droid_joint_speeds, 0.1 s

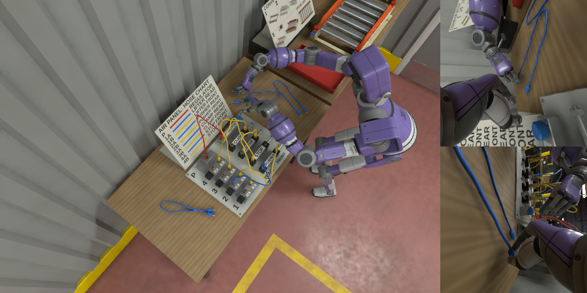R joints 85 45 -45 69 98 -50 -107, 698 -253 851, 72 1 -69, -1 100 0, 0, tips 14 39 123, 16 62 126, 6 44 66, -10 41 57. L joints 91 8 -50 79 47 -57 -57, 670 -92 919, 72 -3 -69, 4 100 0, 14, tips 15 -26 124, 15 -67 126, 7 -43 74, -10 -40 66. Torso joints 349. Base. Camera 732 833 2370, 3 -43 -90, -100 -3 -2

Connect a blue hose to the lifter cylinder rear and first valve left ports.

[0.06, 0.22, 0.18, -0.02, 0.23, -0.37, -0.22, 1.00, -0.002, -0.023, 0.010, -0.005, 0.024, 0.014, 0.000, 0.000, 0.000, 0.000, 0.008, -0.012, 0.04, -0.40, -0.12, -0.51, -0.19, 0.25, 0.00, 0.85, 0.000, 0.000, 0.000, 0.000, 0.000, 0.000, 0.000, 0.000, 0.000, 0.000, 0.000, 0.000, 0.000, 0.000, 0.000, 0.00]
